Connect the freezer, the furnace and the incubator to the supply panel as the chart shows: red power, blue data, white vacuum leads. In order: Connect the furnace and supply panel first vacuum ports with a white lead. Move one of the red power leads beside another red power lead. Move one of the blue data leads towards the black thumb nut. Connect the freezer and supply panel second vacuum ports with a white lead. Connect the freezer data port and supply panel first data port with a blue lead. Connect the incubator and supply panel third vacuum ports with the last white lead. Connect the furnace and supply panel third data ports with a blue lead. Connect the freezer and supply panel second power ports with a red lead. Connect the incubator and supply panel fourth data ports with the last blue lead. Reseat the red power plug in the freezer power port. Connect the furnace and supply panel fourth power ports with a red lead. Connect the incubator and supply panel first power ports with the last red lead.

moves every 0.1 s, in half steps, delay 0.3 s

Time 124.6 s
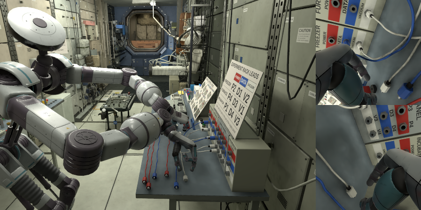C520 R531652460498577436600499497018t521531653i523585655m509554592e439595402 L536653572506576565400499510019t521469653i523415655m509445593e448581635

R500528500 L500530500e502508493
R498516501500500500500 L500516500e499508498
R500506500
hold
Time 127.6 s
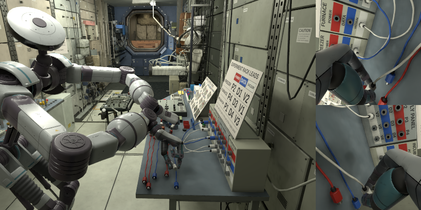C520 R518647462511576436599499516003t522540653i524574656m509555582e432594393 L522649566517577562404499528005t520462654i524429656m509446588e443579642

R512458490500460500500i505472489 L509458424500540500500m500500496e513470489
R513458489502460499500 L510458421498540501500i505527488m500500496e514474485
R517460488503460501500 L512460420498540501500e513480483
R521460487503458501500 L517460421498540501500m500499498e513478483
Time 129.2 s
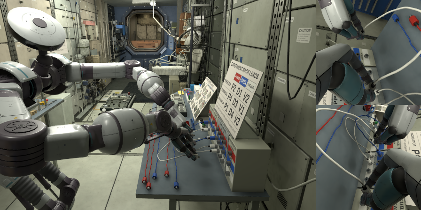C520 R540632455562576480530501595003t523542653i524575656m509556578e414572369 L542633502562577515480498598004t520461653i526429656m509445579e457565622

R566558489499480498500 L566558462497520499500
R558548492499482498500 L561544474497516499500
R544532494499486498500 L548532487497512499500
R535520497499492498500 L537522497499508498500t506472491
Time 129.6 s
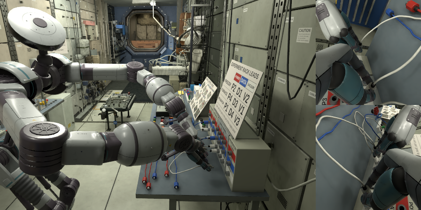C520 R555645453564577491513500599003t523542653i524575656m509556578e422577377 L556647491563578503497498600005t520462654i526429655m509444578e463567607

R521510500499496498500 L521514502499506498500
Rt503522493i504477492 Lt506473491i503526489
Rt502515496i502484495m500501499 Lt505479494i502519493
Rt502513496i501486496 Lt504486496i499513495
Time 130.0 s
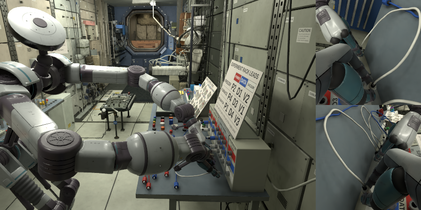C520 R564652452565576497505500600003t523542653i524575656m509556578e428587385 L565653488564577498505499600005t521462654i526429655m509444578e465572597

L500500500i495514495
Ri502486496m500500501 Lt505486496
Lt503486496i501514495
L502500499
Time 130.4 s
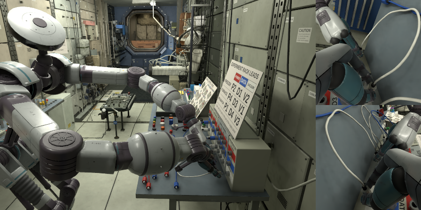C520 R564651452565576497504500600004t523541653i524575656m509556578e429588386 L566653488564577497506499600005t522462654i526428656m509444578e465574597

L502500499
hold
hold
hold
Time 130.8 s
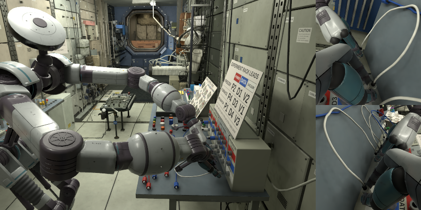C520 R564651453565576497504500600004t523541653i523575656m509556579e429588386 L566653488564577497506499600006t524462654i524428655m509444578e465574597

R508500498500498500500 L504498499
R512500498 L508496498501500502500t500486496i502514496
R515500500500498500500 L511498496e503500489
R513500500e509496510 L512500498
R512500498 L511500501
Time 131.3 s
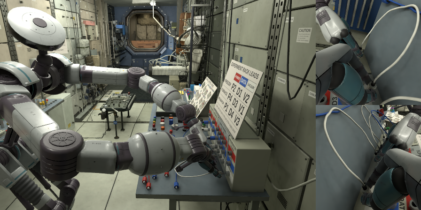C520 R565651452565576497504500600004t523541653i523575656m509556579e429588386 L567653488564577497506499600006t524462654i524428655m509444578e465574596

R512498498 L511498501
R510502497 L509502501
R511502496t502515496i503484495 L511504503t501484496i503517494
R510504497t502517495i503482494 L511504503t500481495i503520493
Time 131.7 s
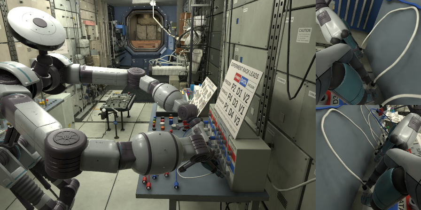C520 R568651452565576498503500600004t523541653i523576656m509556579e431588389 L569652488563577497506499600006t523462654i524428656m509444578e465575594

Rt502520494i504479493 Lt501479493i504522491
Rt502522492i503477492 Lt501476492i505524490
Rt502525491i504474490 Lt501473491i505527489
Rt502527490i504472489 L504504501t501472490i504528488
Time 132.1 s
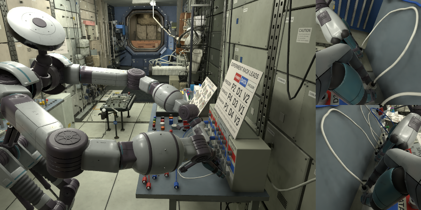C520 R569651452565576498503500600004t523542653i524575656m509556579e432589390 L570652488563578497506499600005t523462654i524428656m509444578e465576593

hold
Rt502526490 Li504527489
Rt503529489i506470488 Lt504471490i506529488
R513504496500502500500t503532487i506466486 L513504500500496500500t504467487i506533485
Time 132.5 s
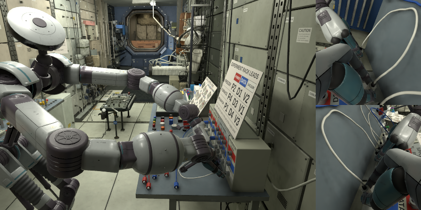C520 R569652452565576498503500600003t523542653i524575656m509556579e432589390 L570653488563577497506499600005t521461653i524429655m509444578e465576593

R521506493500504500500t503533486 L521506500500490500500t504466487
R527506491i506466485 L526508502499490498500i507534484
R528508489499504498500t503532487i506465485 L527510504
R524512490 L525512507500498500500
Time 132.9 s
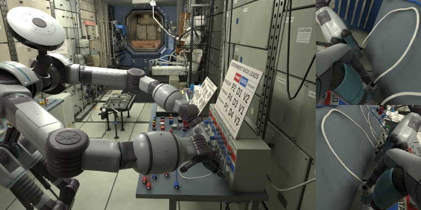C520 R569652452565576498503500600003t523542653i524575656m509556579e432589390 L570653488563578498504499600005t522461653i524428655m509444578e466576593

Rt502530488i505463484
R515506493 L516508503
R508502498 L506504500
R502500499 L502500499
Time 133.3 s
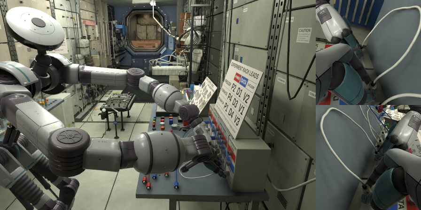C520 R570652452565576497505500600002t522544652i524576656m509556579e433590392 L571652488563578500501499600004t522461653i524428655m509444578e466576591

R498498501 L497500499e501482504
R498498501 L496500499
hold
Lt504467487i506532485
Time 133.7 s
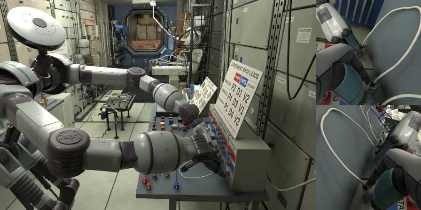C520 R570652452565576496505501600002t522543653i523576656m509556579e432589391 L571652488563578500501499600005t522461653i524429655m509444578e466574591

Rt503528489i506467486 Lt504470489i506530487
Rt504531487i507464484
Rt502519493i504477492 Lt502482495i503518494
R500498500t500503499i500496499 L499500498t500497499i500503499
Rt500499500i500501500 Lt500501500i500499500
L500500500
Rt500499500 Li500499500
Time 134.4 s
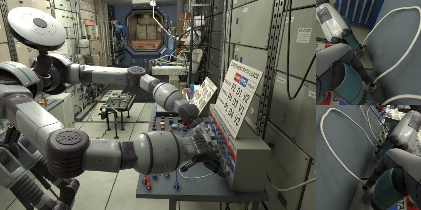C520 R570652452565576496505500600003t521542653i524576656m509556579e432589390 L571652488563577500501499600005t521462653i524428656m509444578e466572592

Ri500500499 Lt500500499
R494492500t500496500i499503499 L494492500t500503499i499496499
R479476500t500492500i499507499m500501504e489476478 L479474500t501506500i499490499m500500502
R461456502t500489500i498510498m500498508e477462461 L460454506t501509500i499487499m500502509
R441442506500502500500t500493500i499506499m500496508e465454448 L443440527t500505500i499491500m500501506
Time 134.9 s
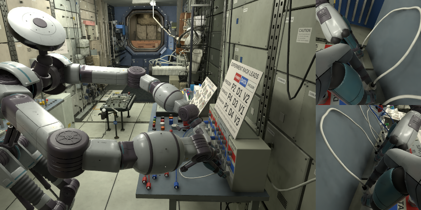C520 R570651452565575496505500600007t521540653i524578656m509556579e432589390 L571652488563577500501499600009t521464654i524426656m509444578e466573592

R430444510t500498500i500502500m499498508e460454446 L432444549t500501500m500502509
R430452512501504502500m499500507 L433452572t500498500i500501500m499500507
R433464515501506502500i500498500m500500503 L436464583i500501500
R434474517501512502500m500500503 L438474589501494502500m500500503
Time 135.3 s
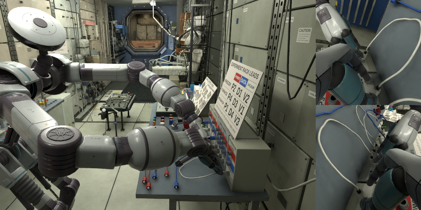C520 R563644452566575495506501600020t521530653i522586654m509554586e428582383 L564645489564577500501499600021t522472653i523414655m509446585e465564598

R436480516501516502500m500501502 L438480589501488502500t500499500m500500502
R435486514501522502500m500501502 L435490586501480502500
R433494515501528502500 L439496585501474502500e452524587
R435502519501532502500 L441502584501470502500e450530581
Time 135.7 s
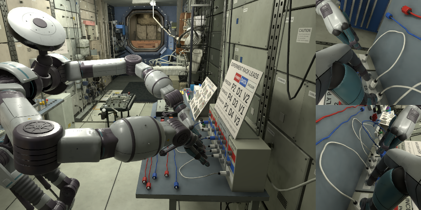C520 R549636455565575492511501599018t521531653i523585655m509553591e420574374 L551637505564577501499499600019t522470653i523414655m508446591e459556619

R438506518501534502500 L443504583501466502500e452530572
R442508516500538500500 L444510581501462502500
R444510514500540500500 L447510576500460500500
R446510515500540500500 L448512573502460499500
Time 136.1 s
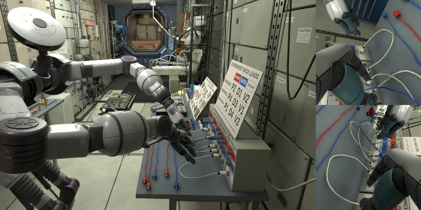C520 R536634457562576481529501596018t521531653i522585655m509554593e413570369 L539635522563577511483499599019t522469653i523415655m508446593e449560637

R448512515500540500500 L449514571502460499500
R450514516500540500500 L452514568502460499500e472516530
R452516513498540501500 L456516565503460501500
R454516513498540501500 L457516564503460501500
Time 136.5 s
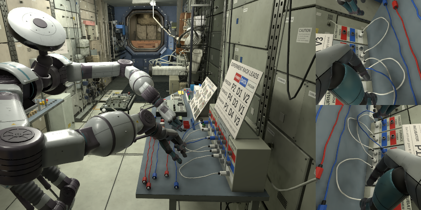C520 R524636460555576465553500585018t521531653i523585655m509554593e411577368 L527637539557577527458499591019t522469653i523415655m508446593e440568649

R456518512498540501500e531524530 L458520560503460501500
R459518511498540501500e534522533 L462518558502460499500
R462518512498540501500e537524538 L465518553503460501500
R466520511498540501500 L467518548503460501500
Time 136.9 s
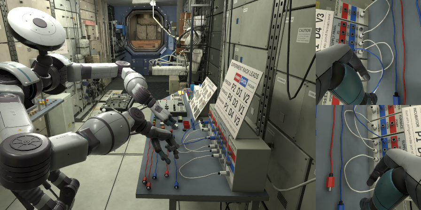C520 R514639462544577453574499567018t521531653i523585655m509554593e413584371 L517640553548577542435499576019t522469653i523415655m508446593e434571654

R470518510496538501500 L472520545503460501500
R473520509496538501500 L475522540503460501500e510516486
R477520507497538503500 L477522535503460501500e515514482
R481522506499540503500 L480522529503460501500e520516477
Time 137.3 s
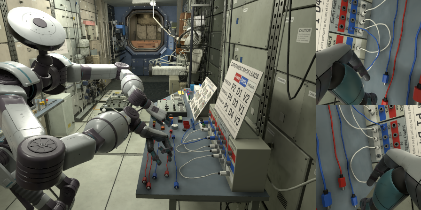C520 R505642463530577443590498544018t521531653i523585655m509554593e419588377 L510643564535577553417499556019t522469653i523415655m508446593e432574656

R481522506499538503500 L483522526503460501500e520518477
R483522507499536503500 L487520525503462501500
R487516504497530503500 L488516523503466501500
R489514504497524503500 L489516518503474501500
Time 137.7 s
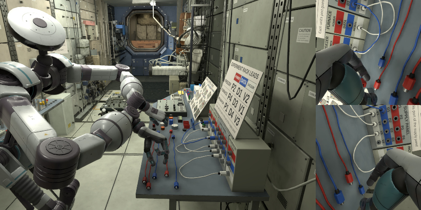C520 R500645464514577437598498519018t521531653i523585655m509554593e426594385 L504647572519577560405499531019t522469653i523415655m508446593e433577654

R492510502498516501500 L493510511503484501500
R496506501498508501500 L497506505503492501500
hold
hold
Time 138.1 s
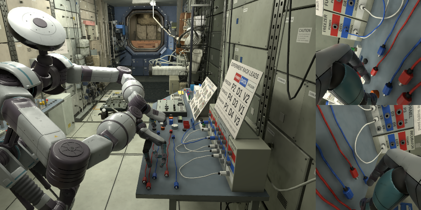C520 R496649465499577436600499498018t521531653i523585655m509554593e430600393 L501650577505577564400499509019t522469653i523415655m508446593e436581651

R501500502500500500500
hold
R502512499 L500508500500494500500
R505530496500502500500e499506503 L503520501500486500500
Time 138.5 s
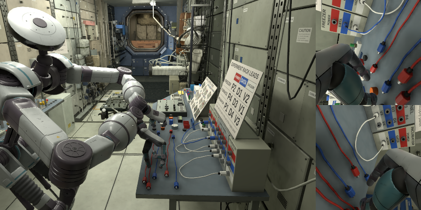C520 R496649465497576435600500494018t521531653i523585655m509554593e431601394 L500651577502576565400498505019t522469653i523415655m508446593e436582650

R505548496e497514503 L503538501500482500500
R506552498e495518504 L504550501500482500500
R502548499e493520504 L502550499500486500500
R502534499e494514502 L502540499
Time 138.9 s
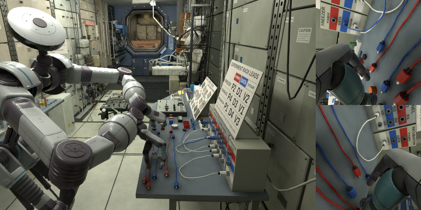C520 R496652465496576435600499494018t521531653i523585655m509554593e431601394 L500652578500576565400498501019t522469653i523415655m508446593e437583649

R500520500e496508501 L500526500
Re497504499
hold
R499504498
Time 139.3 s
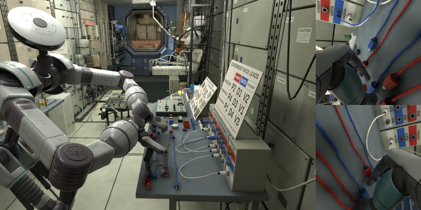C520 R497661465496576435600499493018t521531653i523585655m509554593e430605396 L501661578493576564400498491019t522469653i523415655m508446593e439588645

Rt501499500
Rt502498501 L500502500i500501500
hold
Ri500501501
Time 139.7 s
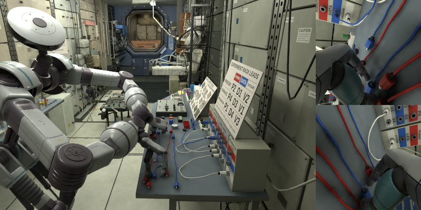C520 R497662465496576435600499493017t520532653i523585655m509554593e430605396 L501663578494576564400499492019t522469653i522414655m508446593e439589644

Rt502500500i500500501 Lt499499500i500503500
R496504499t501504500i500496500 L499502498500504500500t500495500i501506500
R493504498t501505500i501493500 L497502499500506500500
R491504499i501492499 L497502497500506500500t500496500i501507500
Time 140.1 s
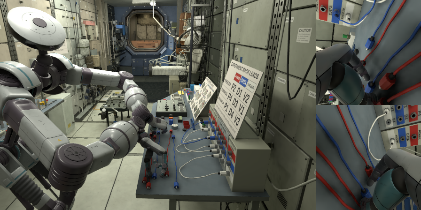C520 R497662465496576435600499493017t520532653i523585655m509554593e430605396 L501663578494576564400499492019t522469653i522415655m508446593e439589644

R493504498500498500500t501504500i501492499 L497502497501504502500t500496500i501508499
Rt501504500i501492499 Lt499496500i501509499
Rt501504500 Li501509499
Rt501504500i501494500 Lt500496500i501508499
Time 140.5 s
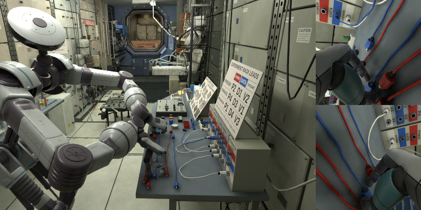C520 R496662465496576435600499493012t520536653i523582656m509554593e430605395 L501663578496576565400500494013t522465653i523417656m508446593e439589645

Rt501505500i501493500 Lt500496500i501508499
Rt501500500i500497500 Lt500496500i501509499
Rt501505498i501493497m500500499 Lt500499500i501505499
Rt501511497i502488496m500499496 Lt501495498i502510497m500500499
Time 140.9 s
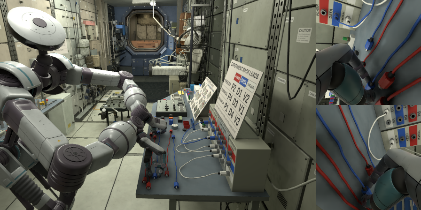C520 R496662465497576435600499494006t521539653i523577655m509554593e429605395 L501663577496576565400499495007t521461653i523421656m508446593e439589645

Rt502517495i503481494 Lt501489496i502515495m500501496
Rm500500496 Lt502486495i503518494
R497492499t502522493i504475491m500500496 L498492501t502480493i504523491m500500496
R499468503t503525491i505471489m500500496 L499468496t503477492i505527489m500500496
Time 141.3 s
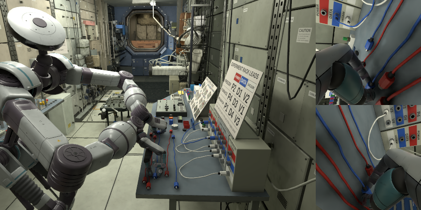C520 R496662465497576435600499494004t521541653i523577655m509554592e429605395 L501663577496576565400499495005t521460653i523423656m508446593e439589645

R505440509501494502500t503524492i505475491m500500496e511470494 L505440490500508500500t502479493i504523491m500500496e504468507
R516424516501484502500t503521494i504478493m500500496e514456491 L514422479500520500500t502482494i503519493m500500496e505454509
R525426519500474500500t502514496i502485495m500500496e511454488 L520424471500530500500t502488496i502513496m500500496e502452512
R530440522500470500500m500500496e504458486 L527436466500536500500t502489497i502512497m500500496e500460515
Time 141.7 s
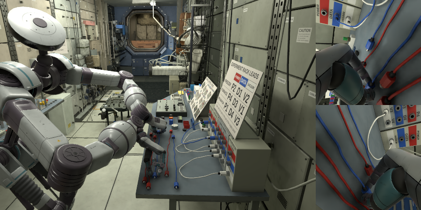C520 R496660465497576435600499494002t521542653i524575655m509554587e429605395 L500661577496576565400499495003t521459653i524425655m508446588e439588645

R531456519500466500500t503517495i502482494m500500497 L529452467500538500500t502486496i502514496m500500496e494466514
R533464519502466499500t504520494i504480493m500501497 L530462469498540501500t502483495i502517494m500499497e489472518
R533466517502466499500t504523492i504478492 L530464469498540501500t503481494i503519493e489472518
R533468517502466499500t504525491i504475490m500502499 L528468470498540501500t503478493i504522492m500498498
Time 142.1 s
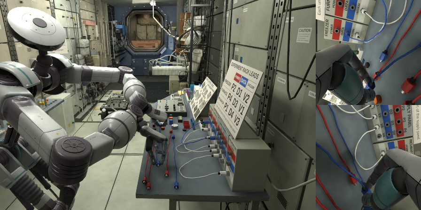C520 R500645469507576436600499510003t520541653i524575655m509554582e432596393 L505646572508576565401499514003t521459653i524425655m509446583e439579647

R533470517500464500500t505527490i504473489 L530466469498540501500t503475492i504524491
R535472516502464499500 L531468471498540501500t503474491i504525490
R535472516503464501500 L533468471497540499500
R536472516503464501500i501473489e489472478 L533472473497540499500t504475491e485478518
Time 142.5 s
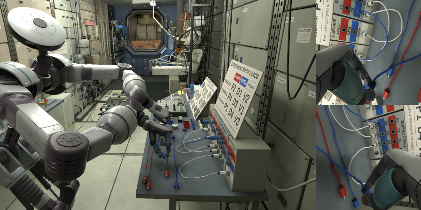C520 R507638473522576439594499533003t521542653i525575656m509555579e431590389 L511639565525576560408498540004t521459653i524426655m509445580e438573650

R538472515502464499500e489470480 L535472472498540501500e488476514
R538476515502464499500 L537474471498542501500e489478512
R540478514502464499500 L539478471498542501500e492480509
R544482513502464499500t508526491i497473489 L542482474498540501500
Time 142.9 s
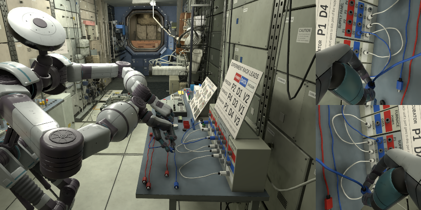C520 R515632477536576446584500555002t520542653i530574656m509556579e429585386 L518633558540576551423498563004t521459653i524426655m509444579e436570653

R549486514502462499500 L546484473498540501500
R555486514502462499500t510526491 L550488473498540501500
R559494515503460501500i505473490 L556494472498540501500
R566504515503460501500 L563506474498540501500e522476476
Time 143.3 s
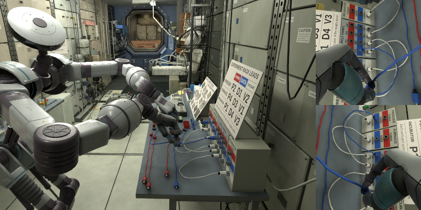C520 R523628480548576456568500574002t519543653i529574656m509556579e428580383 L526628552552576538443498582004t521459653i524426655m509444579e435565654

R576514514502460499500 L573516472498540501500
R585526515502460499500e528478527 L584530473498536501500
R586534512502460499500t503527490 L586538474498532501500
R583532511502464499500 L584540480498528501500
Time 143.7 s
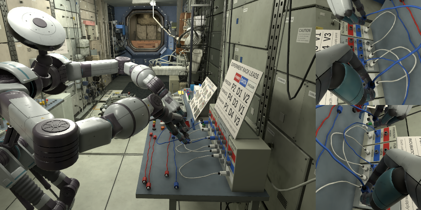C520 R535626484558576470546501589003t524542653i524575656m509556579e429577383 L537627545560577522468498595004t521459653i524426655m509444579e437561652

R578534507502470499500 L577536484497526499500
R571530505502476499500 L570534488497522499500
R562528503500480500500 L560534491499518498500
R547522502500486500500t502527490i505473489 L547526496500512500500
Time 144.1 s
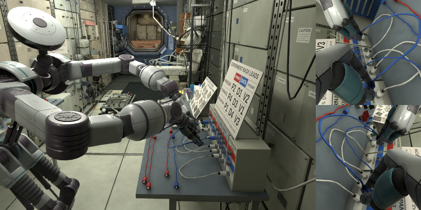C520 R552632488563576486520501598003t525542653i524575656m509556579e435573390 L554633540563577507491498600004t521459653i524426655m509444579e446558641

R532516500500490500500 L531516498500508500500
R514508498499496498500 L515506501
Rt501523492i503476491
Rt501516495i502483494m500500499 L499498498501500497500t505478492i504521492
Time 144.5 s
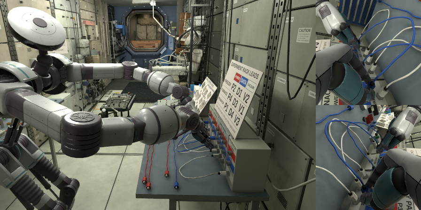C520 R565638489564576496506500600003t524542653i524575656m509556579e441578399 L566639537563578498504499600004t521459653i524426655m509444579e451570633

R500500500t500513496i501487496 Lt504485495i503514495m500500499
Lt503489497i502511497
Ri502486496
hold
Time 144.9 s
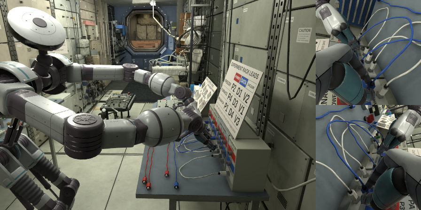C520 R566638489565576497504501600004t523542653i524575656m509556579e442580400 L568640537563577497505499600004t521459653i524426655m509444579e451572632

Lm500500501
R498496501 L498498501
hold
L500498500
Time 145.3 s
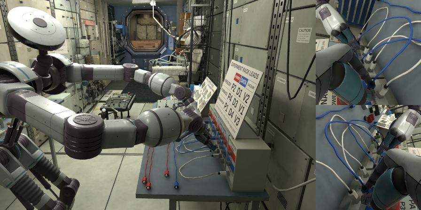C520 R567639489565576497504501600004t523541653i524576656m509556578e442580400 L568640537564577498505499600005t522459653i524425655m509444578e452572631

hold
hold
hold
hold
R502500499
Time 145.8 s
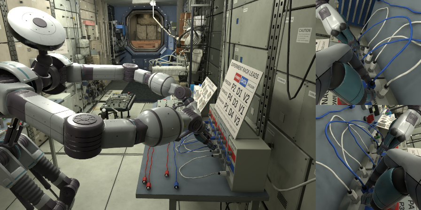C520 R566638489565576497504501600004t523541653i524576656m509556578e442580400 L568640537564577498505499600005t522459653i524425655m509444579e451572632

R506500498500496500500 L504500499
R510498499500492500500 L509498495500498500500
R512498498t499513496 L511498496
R513498500e507500510 L512500498
R510502499e507496508 L511502501e506498492
R511500501 L511500501
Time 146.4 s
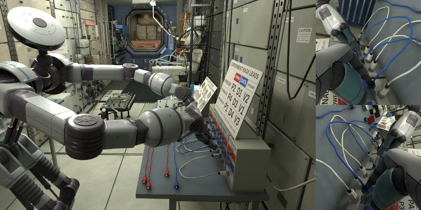C520 R568638489565576499501501600004t523541653i524576656m509556578e442581401 L569640536564577498505499600005t522459653i524425655m509444579e452572631

R512500498t501516495i503483494m500500501 L511500503
R514502498t501518494i503480493 L511504503t500487496i501513496
R512504498t502521493i504478492 L511506501t501484495i502515495
Rt502524492i504476491 L509504501t501482495i503518494
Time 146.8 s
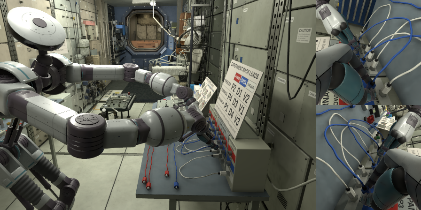C520 R569638489565576499501501600004t522542653i524576656m509556578e443581403 L571639536564577498505499600005t523459653i524425655m509444579e453572629

Rt502526491i505474490 Lt501480494i503521493
Rt502527490i505473489 Lt501477492i504523491
Lt501475491i504525490
hold
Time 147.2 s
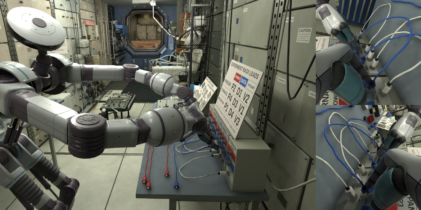C520 R570638488565576499501501600003t522542653i524575655m509556579e443581403 L572640537564577498505499600004t523459653i524425655m509444579e453572628

hold
R510508505501506502500 L514506504
R519510507501510502500t503532487i499468486 L523508505t502470488i505530487
R525512505500510500500t504533486i499467485 L528510508t502469488i506531487
